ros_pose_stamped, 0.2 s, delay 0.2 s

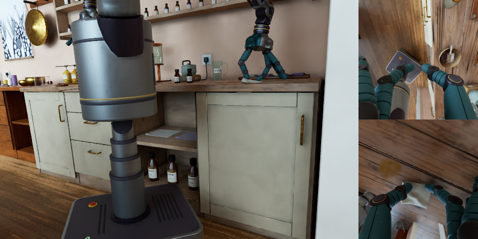R 759 89 935, -15 8 -99, 91 -38 -17, 40, tips 0 -34 232, 37 165 206, 0 34 235, -37 164 206. L -120 602 1176, 0 1 -100, 79 61 0, 22, tips 0 27 232, 37 -160 210, 0 -24 234, -37 -164 207. Camera -14 -1203 992, 24 95 -20, 97 -25 -5
right_pose: {position: {x: 0.7587, y: 0.0887, z: 0.9350}, orientation: {x: -0.829, y: -0.553, z: 0.041, w: 0.074}}
right_gripper: {position: 0.0399}
right_thumb: {thumb_x: 0.0000, thumb_y: -0.0343, thumb_z: 0.2321}
right_index: {index_x: 0.0368, index_y: 0.1645, index_z: 0.2061}
right_middle: {middle_x: 0.0000, middle_y: 0.0339, middle_z: 0.2349}
right_ring: {ring_x: -0.0368, ring_y: 0.1643, ring_z: 0.2061}
left_pose: {position: {x: -0.1197, y: 0.6018, z: 1.1761}, orientation: {x: -0.442, y: -0.897, z: -0.003, w: 0.004}}
left_gripper: {position: 0.0222}
left_thumb: {thumb_x: 0.0000, thumb_y: 0.0266, thumb_z: 0.2315}
left_index: {index_x: 0.0368, index_y: -0.1605, index_z: 0.2100}
left_middle: {middle_x: 0.0000, middle_y: -0.0238, middle_z: 0.2343}
left_ring: {ring_x: -0.0368, ring_y: -0.1638, ring_z: 0.2068}

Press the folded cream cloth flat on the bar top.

right_pose: {position: {x: 0.7546, y: 0.0889, z: 0.9323}, orientation: {x: -0.829, y: -0.552, z: 0.042, w: 0.076}}
right_gripper: {position: 0.0552}
right_thumb: {thumb_x: 0.0000, thumb_y: -0.0386, thumb_z: 0.2321}
right_index: {index_x: 0.0369, index_y: 0.1637, index_z: 0.2065}
right_middle: {middle_x: 0.0000, middle_y: 0.0452, middle_z: 0.2369}
right_ring: {ring_x: -0.0369, ring_y: 0.1641, ring_z: 0.2060}
left_pose: {position: {x: -0.1194, y: 0.6018, z: 1.1762}, orientation: {x: -0.442, y: -0.897, z: -0.003, w: 0.004}}
left_thumb: {thumb_x: 0.0000, thumb_y: 0.0262, thumb_z: 0.2316}
left_index: {index_x: 0.0369, index_y: -0.1655, index_z: 0.2052}
left_middle: {middle_x: 0.0000, middle_y: -0.0232, middle_z: 0.2342}
left_ring: {ring_x: -0.0369, ring_y: -0.1634, ring_z: 0.2067}
